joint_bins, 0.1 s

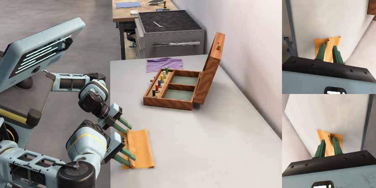R joints 125 37 -101 133 40 -86 10, 502 -114 27, 70 5 -71, -71 0 -70, 24. L joints 102 31 -77 131 32 -102 -4, 500 92 30, 70 -3 -71, 71 0 70, 24. Torso joints 332. Base. Camera 494 -1037 794, 6 88 -47, 100 -9 -4

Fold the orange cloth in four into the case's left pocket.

128 128 129 131 128 125 130 56 128 127 128 131 128 125 130 55 128 128 128 128
